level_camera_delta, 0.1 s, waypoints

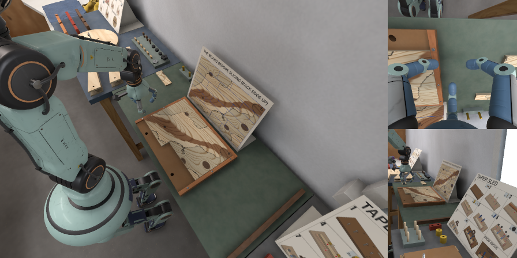R -228 635 539, 0 100 6, -9 -6 99, 58, tips 0 -37 139, 32 19 138, -32 19 138. Base. Camera 693, 0 84 54, 100 0 0

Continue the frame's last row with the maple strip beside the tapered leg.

R464501548495408498500t500500500i500500500m500500500 B500500500
